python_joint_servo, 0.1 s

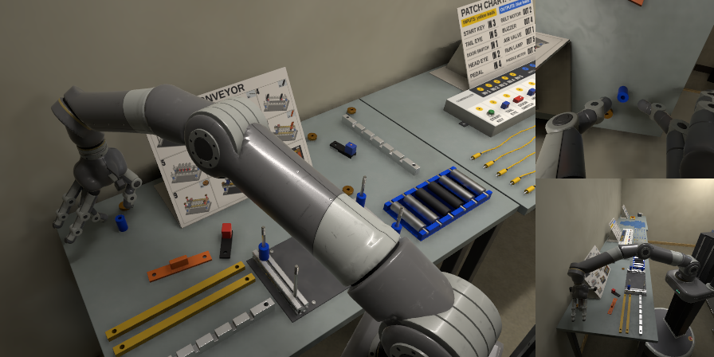R joints 8 64 12 46 -35 84 -99, 805 -49 880, 0 0 -100, 26 97 0, 43, tips 0 -34 176, 30 122 160, 0 32 178, -30 124 157. Torso joints 730. Base. Camera 86 347 1635, 41 -61 -67, -84 -55 -1
arm.servo_j([0.146, 1.115, 0.201, 0.810, -0.608, 1.461, -1.725])
arm.gripper.move(0.043)
arm.move_thumb(0.000, -0.034, 0.176)
arm.move_index(0.030, 0.122, 0.160)
arm.move_middle(0.000, 0.032, 0.178)
arm.move_ring(-0.030, 0.124, 0.157)
torso.move(0.730)
base.move(0.000, 0.000, 0.000)

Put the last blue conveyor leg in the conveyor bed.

arm.servo_j([0.148, 1.123, 0.202, 0.811, -0.606, 1.449, -1.721])
arm.move_thumb(0.000, -0.034, 0.175)
arm.move_index(0.030, 0.125, 0.156)
arm.move_middle(0.000, 0.033, 0.178)
base.move(0.000, 0.000, -0.001)
